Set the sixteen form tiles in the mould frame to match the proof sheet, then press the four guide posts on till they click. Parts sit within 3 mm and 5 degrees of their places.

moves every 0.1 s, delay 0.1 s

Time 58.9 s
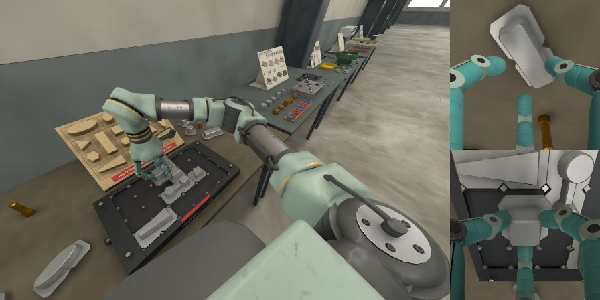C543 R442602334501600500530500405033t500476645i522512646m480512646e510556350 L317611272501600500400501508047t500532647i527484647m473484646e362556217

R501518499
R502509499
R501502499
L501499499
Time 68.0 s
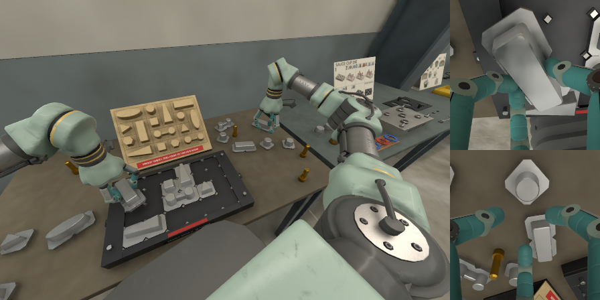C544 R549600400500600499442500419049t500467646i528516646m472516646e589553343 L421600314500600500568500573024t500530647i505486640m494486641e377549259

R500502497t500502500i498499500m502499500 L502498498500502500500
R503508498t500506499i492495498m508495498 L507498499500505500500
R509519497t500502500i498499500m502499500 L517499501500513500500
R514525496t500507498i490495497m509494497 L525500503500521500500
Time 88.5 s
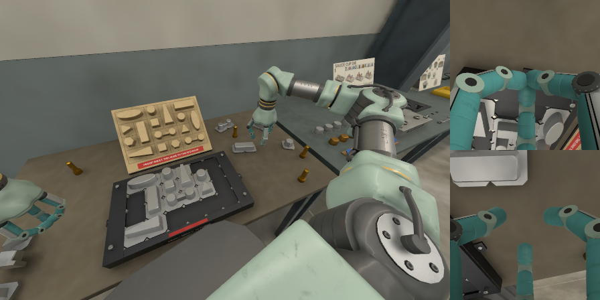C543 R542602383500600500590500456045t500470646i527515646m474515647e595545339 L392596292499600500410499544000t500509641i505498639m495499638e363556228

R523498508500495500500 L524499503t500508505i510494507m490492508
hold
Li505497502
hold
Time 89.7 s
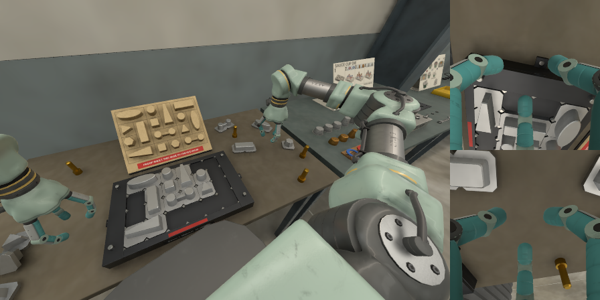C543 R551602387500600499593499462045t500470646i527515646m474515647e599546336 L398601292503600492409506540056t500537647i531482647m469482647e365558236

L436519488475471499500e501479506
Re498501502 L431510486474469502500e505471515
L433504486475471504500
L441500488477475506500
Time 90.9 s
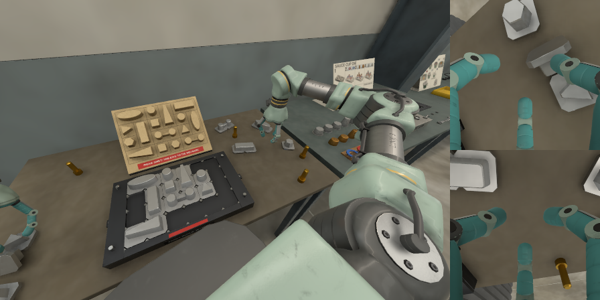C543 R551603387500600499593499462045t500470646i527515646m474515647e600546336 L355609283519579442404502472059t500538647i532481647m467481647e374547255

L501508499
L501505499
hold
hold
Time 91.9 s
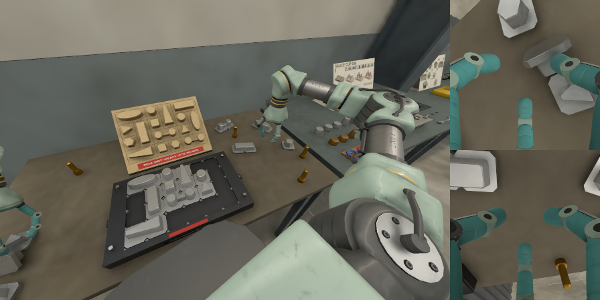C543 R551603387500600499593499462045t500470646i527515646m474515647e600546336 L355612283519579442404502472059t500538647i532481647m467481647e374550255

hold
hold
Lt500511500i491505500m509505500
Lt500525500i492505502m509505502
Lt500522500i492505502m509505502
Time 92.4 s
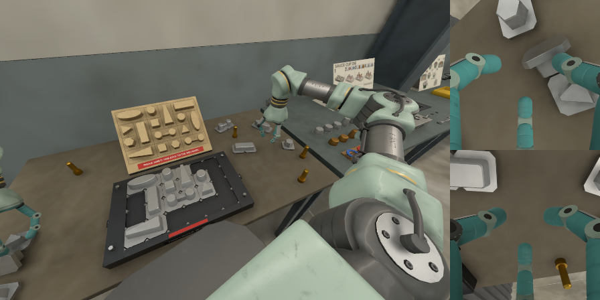C543 R551603387500600499593499462045t500470646i527515646m474515647e600546336 L355612283518579442404502472058t500543647i529483647m471483647e374550255

Lt500516500i490506500m510506500
Lt500510500i488507498m512507498
Lt500508500i490506498
Lt500508500
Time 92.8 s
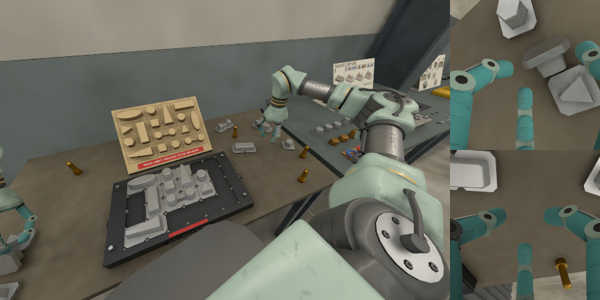C543 R551603387500600499593499462045t500470646i527515646m474515647e600546336 L355612283518579442404502472054t500565647i518490647m483490647e374550255

Lt500508500
Lt500507500
Lt500506499
hold
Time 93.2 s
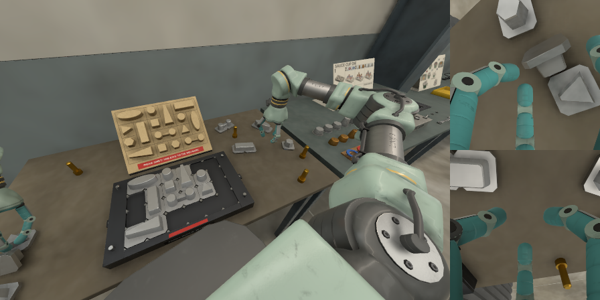C543 R551603387500600499593499462045t500470646i527515646m474515647e600546336 L355612283518579442404502472055t500575647i514492646m486492646e374550255

Lt500502500
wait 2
L501500497
L502502496499500501500
L504505494
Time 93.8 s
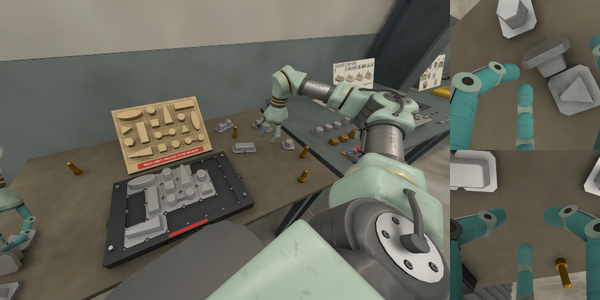C543 R551603387500600499593499462045t500470646i527515646m474515647e600546336 L355612283518579442404502472057t500578647i514492646m487492646e374550255

L505508492499501501500
L505510490
L504512489
L503512488
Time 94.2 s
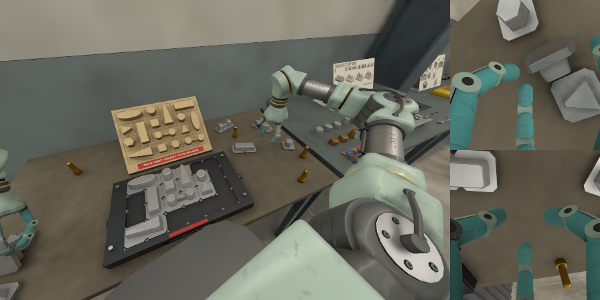C543 R551603387500600499593499462045t500470646i527515646m474515647e600546336 L356615281517579441404500473057t500578647i514492646m487492646e373551252

L503511489
L502508491
L502505494
L501502496
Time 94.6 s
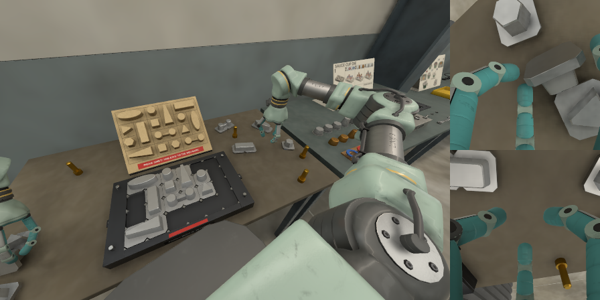C543 R551603387500600499593499462045t500470646i527515646m474515647e600546336 L357619278517579441404500473057t500578647i514492646m487492646e370554248

hold
hold
Lt500490500i490505498m508505499
Lt500485501i489506496m511506496
Lt500485501
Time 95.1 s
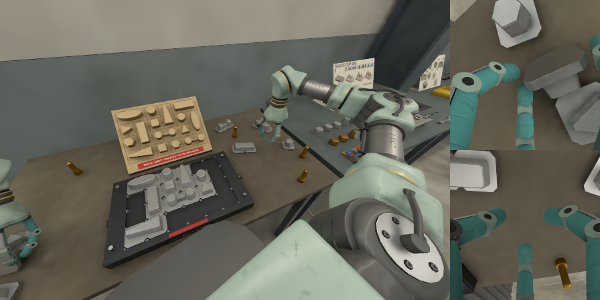C543 R551603387500600499593499462045t500470646i527515646m474515647e600546336 L358620277517579441404500473053t500576647i512493646m488493646e370554247

Lt500484499i494503497m507504496
Lt500481499i491506495m511507493
Lt500477499i488509493m513511491
Lt500472498i488512492m513513490
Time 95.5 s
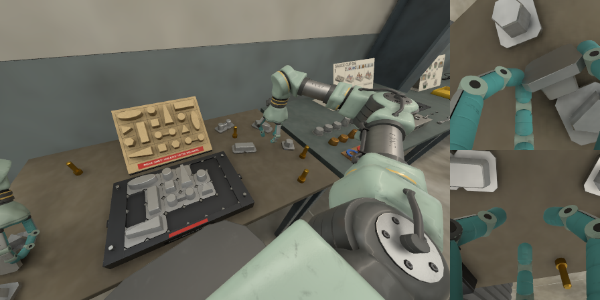C543 R551603387500600499593499462045t500470646i527515646m474515647e600546336 L358620277517579441404500473039t500564646i506494645m493493646e370554247

Lt500468497i489514491m512516489
Lt500467497i488517489m511518488
Li489519488m510520488
hold
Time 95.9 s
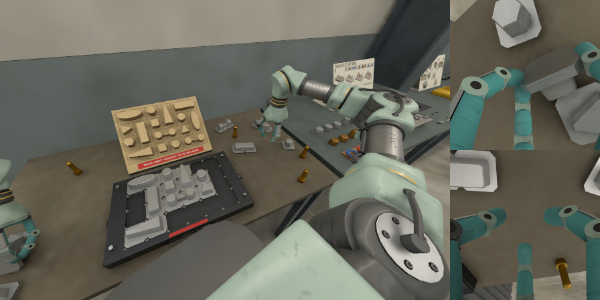C543 R551603387500600499593499462045t500470646i527515646m474515647e600546336 L357620277517579441404500473038t500562646i506494646m493493646e370554247

hold
Re497504502 L500496498
L500490498
L500480498t500492500i494493499m508510495e502485503
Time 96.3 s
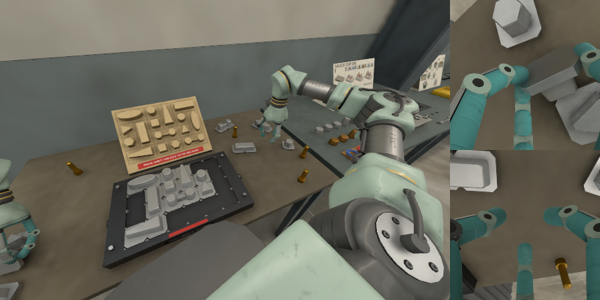C543 R551602387500600499593500462045t500470646i527515646m474515647e600546336 L357619277517579441404500473037t500560646i507504643m492491646e370554247

L500469499t500489500i493487500m511513493
L503467500504500501500t500485500i495487501m511514493
L507474501508502501500t500481500i493487500m511514493
L512484503514503501500t500477499i491490498
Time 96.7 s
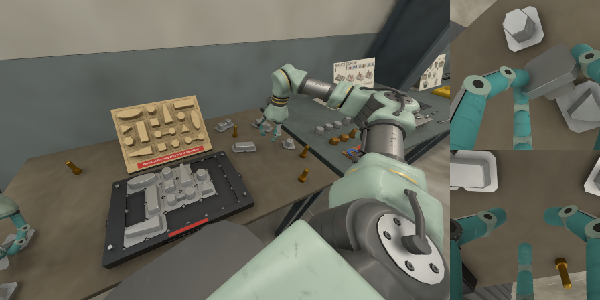C543 R551601387500600499593499462045t500470646i527515646m474515647e600546336 L358610278517580442404500473036t500559646i504497643m491489647e370546246

L516492504519505501500t500476498i490495497m510514493
L518497505522505502500
L519498506523505502500
L519498506523505502500
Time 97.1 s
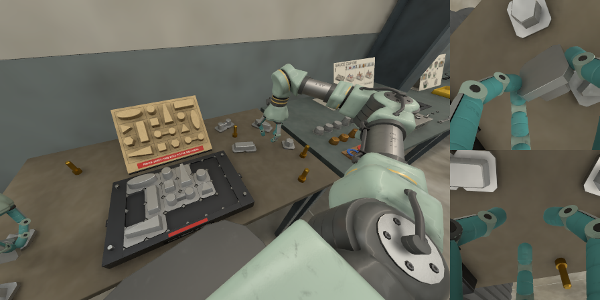C543 R551602387500600499593499462045t500470646i527515646m474515647e600546336 L363607280512590459402504479040t500552647i501488645m489484649e365546234

L519498506523505501500
L519497506523505501500
L519497506523505501500
L519497506523506502500
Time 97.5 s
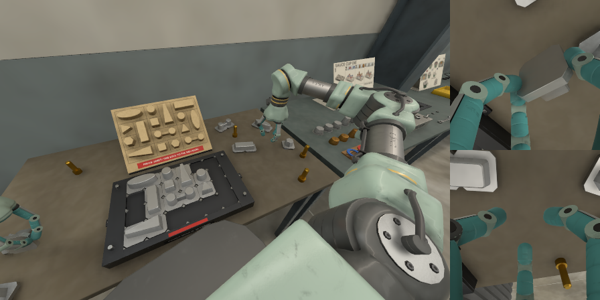C543 R551601387500600499593499462045t500470646i527515646m474515647e600546336 L369607283508599485401507487040t500552647i501488645m488483649e361553221

L518498506523506502500
L518499506523506502500
L518500506523505501500
L519499506523506501500e502522473
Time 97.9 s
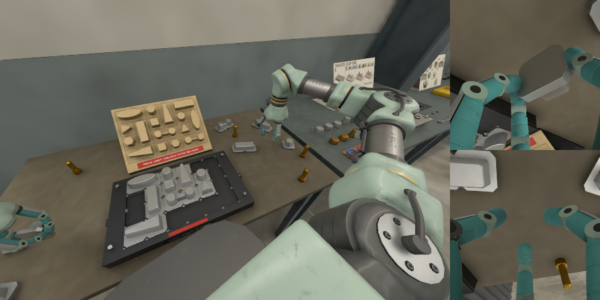C543 R551601387500600499593499462045t500470646i527515646m474515647e600546336 L376607287506599513400506496040t500552647i501488645m488483649e360559210

L519499506523506501500
L519499505523506502500
L518499505523505502500
L518499506523505502500
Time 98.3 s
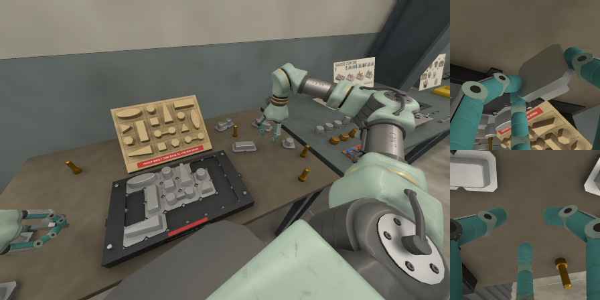C543 R551601387500600499593499462045t500470646i527515646m474515647e600546336 L383606290506591540400504505040t500552647i501488645m488483649e361565200

L517502506521505501500
L513511504515504501500
L508521501509503500500
L502522500
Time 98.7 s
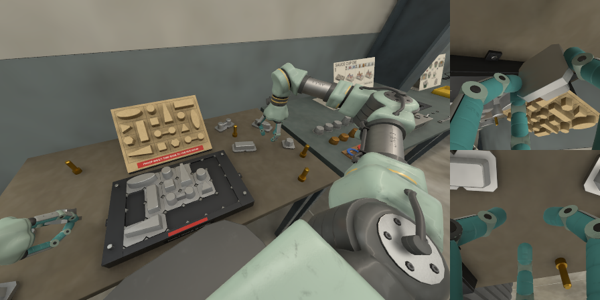C543 R551601387500600499593499462045t500470646i527515646m474515647e599546336 L389607294508579561401500512040t500552647i501488645m488483649e363570191

L500517499501500500500
L500508499
hold
hold
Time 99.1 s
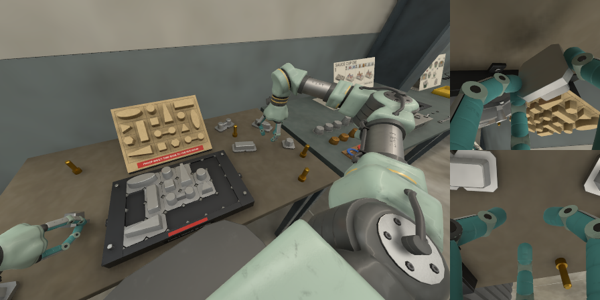C543 R551601387500600499593499462045t500470646i527515646m474515647e599546336 L389614294508577564401500512040t500552647i501488645m488483649e364573189

hold
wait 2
L500498500
hold
hold
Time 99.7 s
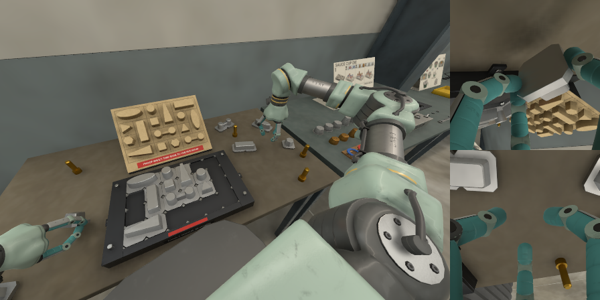C543 R551601387500600499593499462045t500470646i527515646m474515647e599546336 L389614294508577563401500512040t500552647i501488645m488483649e364574189

hold
L499499499
L497500499
L495502499
L493503499
L492504498
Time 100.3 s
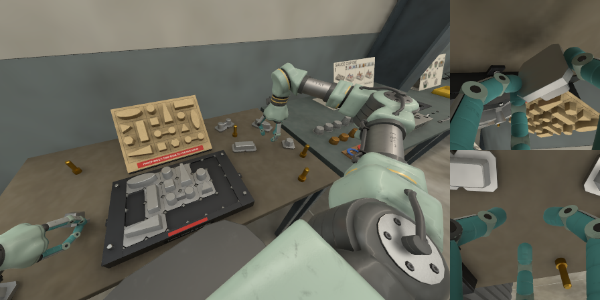C543 R551601387500600499593499462045t500470646i527515646m474515647e599546336 L389615294508577563401500512040t500552647i501488645m488483649e364574189

L491505498
L492506499
L494506499
L497507497
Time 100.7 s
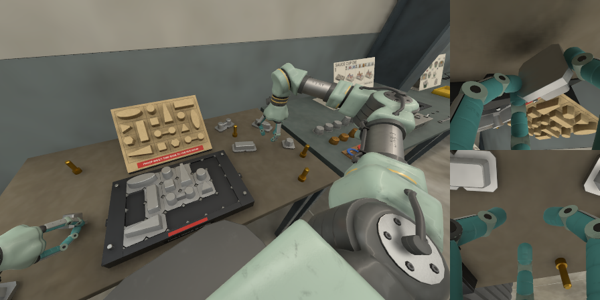C543 R551601387500600499593499462045t500470646i527515646m474515647e599546336 L385617294508577563401500512040t500552647i501488645m488483649e364574188

L499507495
L500507492
L501505492
L501505492
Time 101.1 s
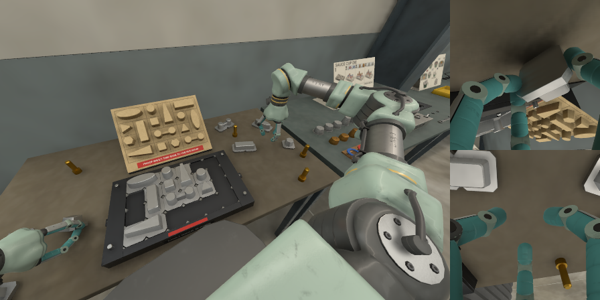C543 R551601387500600499593499462045t500470646i527515646m474515647e599546336 L384620293508577564401500512040t500552647i501488645m488483649e365575187

L500503495
L500502497
hold
hold
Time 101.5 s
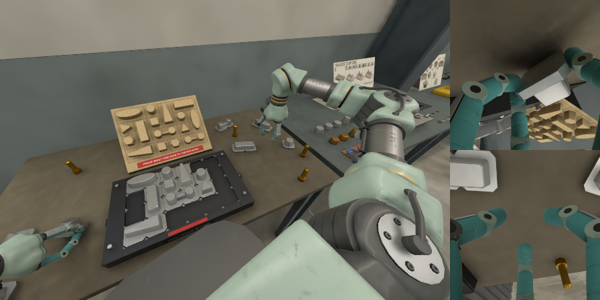C543 R551601387500600499593499462045t500470646i527515646m474515647e599546336 L384622291508577564401500512041t500551647i502488645m488483649e365574185

hold
Lt500514500i508495500m495514497
Lt500510501m493514497
L500499499t500511501i508495500m492513498
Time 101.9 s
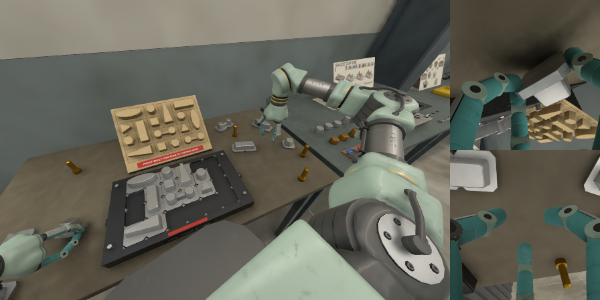C543 R551601387500600499593499462045t500470646i527515646m474515647e599546336 L384622291508577564401500512042t500553647i502487645m488484649e365574185

R500498499 Lt500506501i506497500m494513496
Lt500503502i501500500m500510495
Lt500503501i500502500m505502497
Lt500507500i501506501m506493501
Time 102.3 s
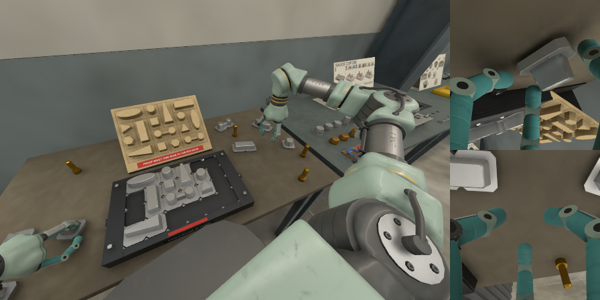C543 R551601387500600499593499462045t500470646i527515646m474515647e599546336 L384622291508577564401500512055t500566648i510483645m480500646e365574185

Lt500509499i502507502m505491503
Lt500509498i503506501
Lt500509498i502504501m501497501
Lt500508498
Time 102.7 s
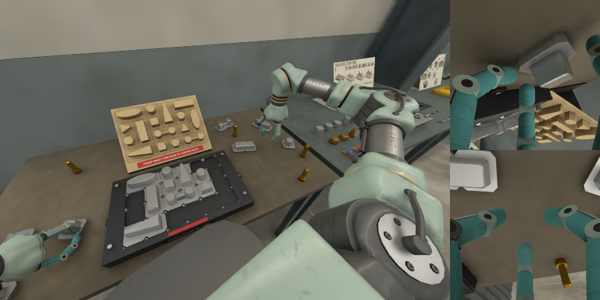C543 R551601387500600499593499462045t500470646i527515646m474515647e599546336 L384622291508577564401500512055t500576648i512489647m486494646e365574185

Li501502500
Li500501500
Lt500492501i513493500m487492500
L500497497t500478501i514492500m486491500
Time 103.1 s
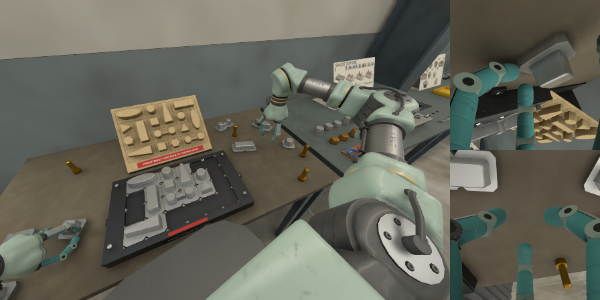C543 R551601387500600499593499462045t500470646i527515646m474515647e599546336 L384622291508577564401500512061t500583646i514492647m486493646e365574185

L500493495t500478500
L499485491t500480499
L498479487t500483499
L497476487498501501500t500485500
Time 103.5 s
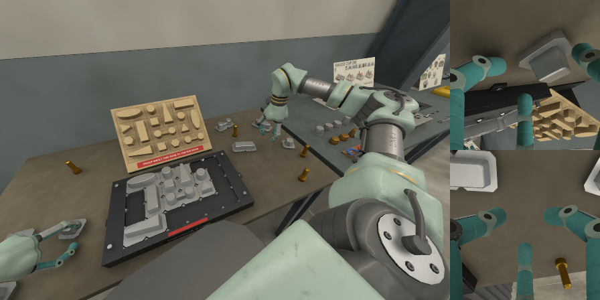C543 R551601387500600499593499462045t500470646i527515646m474515647e599546336 L384619289508577564401500512064t500558647i527484647m473484646e365573183

L497478490496502501500t500488500
L496485498490505503500t500488500
L494492506485507504500t500488500
L494497513482509505500t500495500
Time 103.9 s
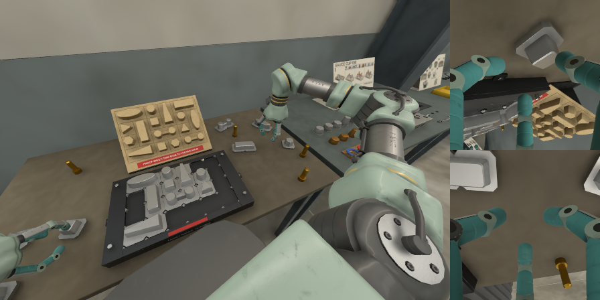C543 R551601387500600499593499462045t500470646i527515646m474515647e599546337 L383612287508581557401498516054t500541647i527484647m473484646e364568183

L495498514481509505500t500493498i490506496m510506497
L495498514481509506500t500497500i501500500m499500500
L495498513480509506500t500493499i493504498m507504498
L495498513480509506500t500498501i505497502m495497502
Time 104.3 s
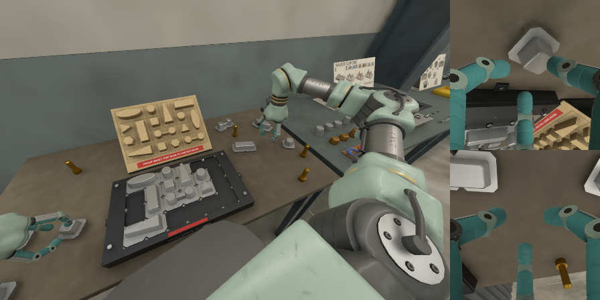C543 R551601387500600499593499462045t500470646i527515646m474515647e599546336 L381612291508593536404497528043t500534646i524486645m476486645e362568199

L495498513480509506500m496498501
L495498513481509506500i505497501
L495498512482509506500
L496498509486507505500
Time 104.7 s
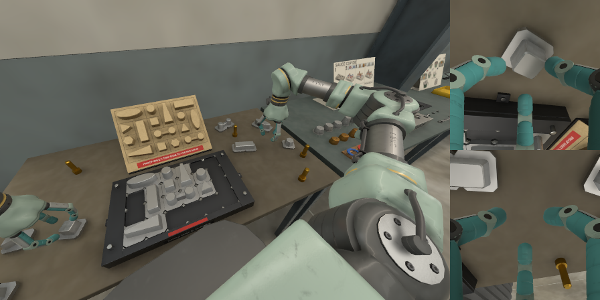C543 R551601387500600499593499462045t500470646i527515646m474515647e599546336 L379612296504599511408499539047t500532647i527484647m473484647e361563218

L497498505491504503500
L498498502496502502500
L499499499
hold
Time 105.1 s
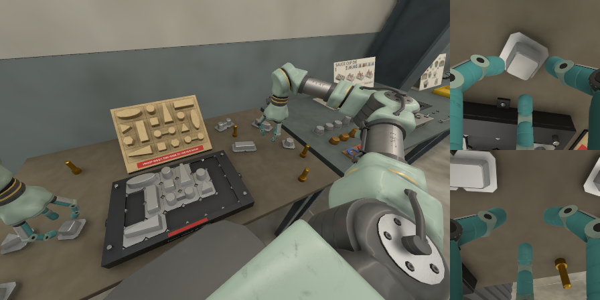C543 R551601387500600499593499462045t500470646i527515646m474515647e599546336 L377612298500600500410500544048t500532647i528484647m472484647e363558228

hold
L500499499
hold
L501502499
L502506499
L502513499
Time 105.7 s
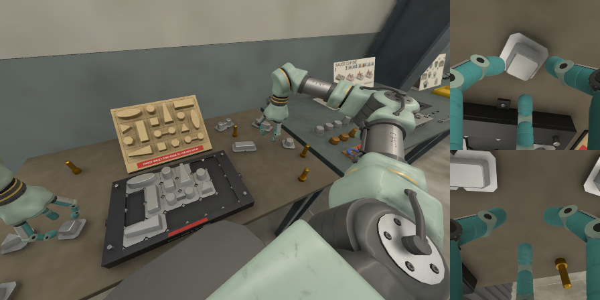C543 R551601387500600499593499462045t500470646i527515646m474515647e599546336 L377612298500600500410500544048t500532647i528484647m472484647e363558228

L501518500
L500517499500499500500
L500512499
L500505499
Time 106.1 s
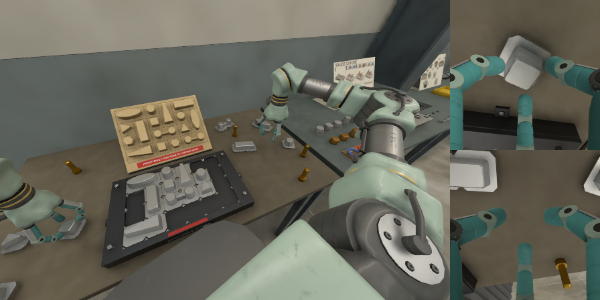C543 R551601387500600499593499462045t500470646i527515646m474515647e599546336 L378618298500600500410500544048t500532647i528484647m472484647e363561229

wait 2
L500499498
hold
R500499499i499500500m501499500 Lt500496500i497502500m504502500
R501502499t500504499i495497498m506497498 L499500498t500488500i490506500m510506500
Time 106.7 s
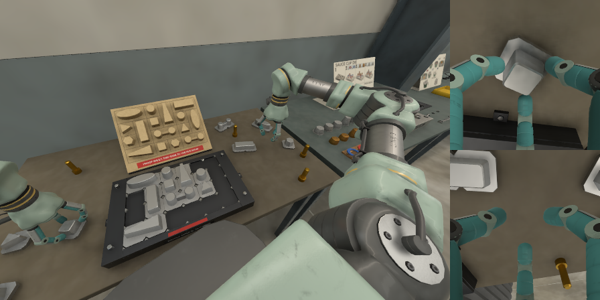C543 R551601387500600499593499462045t500470646i527515646m474515647e599546336 L378620298500600500410500544048t500532647i528484647m472484647e363562229

R504507500500499500500t500500501i499500500m501500500 L499500498500501500500t500488500i490506500m510506500
R516517505500497500500t500504499i494497498m506497498 Lt500495500i495503500m505502500
R530524511500494500500t500499500i501501501m498501501 Lt500492495i489507494m512507494
R548524517500490500500 Lt500481489i476515484m525515484
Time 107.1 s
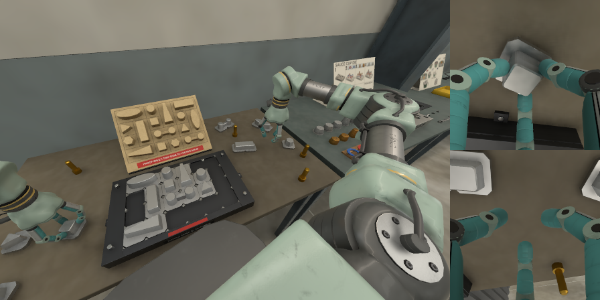C543 R554605388500600499593499464037t500472646i523513645m478513646e600547336 L378620298500600500410500544037t500525648i523486648m477486648e363562228

R558517522501487500500 Lt500471482i465521473m535521472
R561508523501487500500 L500497499i466519476m534520475
R555503520501489500500 L502492499t500472485i467518477
R539499513501492500500i501500500 L510482499500499500500
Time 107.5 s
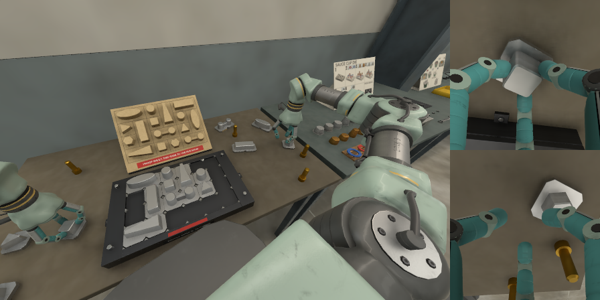C543 R574611396500600499598500479041t500471646i525514646m476514647e604549332 L378620298500600500410500544033t500524645i521488646m479487646e363562228

R523498507501495500500 L522471500500497500500
R509498502 L539459502500495500500
R503498500 L554452503500494500500
L565452504500493500500
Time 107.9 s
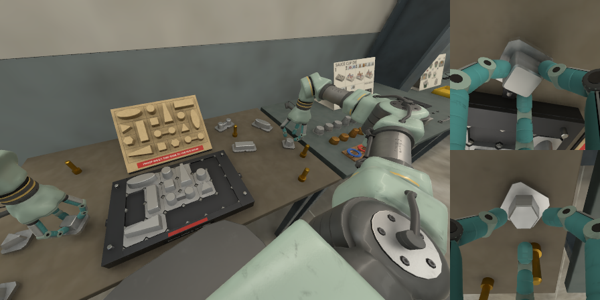C543 R583611399500600500599500485042t500471646i525514646m476514647e605550332 L387609298500600500409500541033t500524645i521488646m479487646e364558231

L570459504500492500500
L572472503500491499500
L572483503500491499500
L572492503500492499500t500473485m532521476
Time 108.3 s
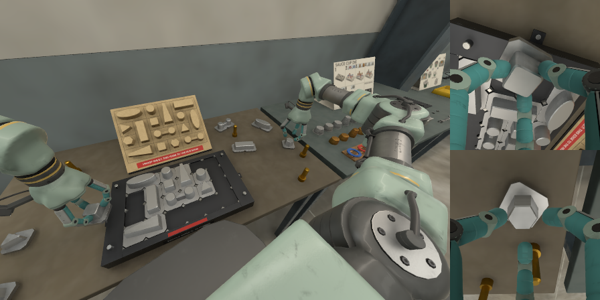C543 R582612399500600500599500484042t500471646i525514646m476514647e604550332 L412596300499600500405499531033t500524645i521488646m479487646e368552244

L572496504500492499500
L572498504500492499500
L571500504500492500500
L566504503500492500500
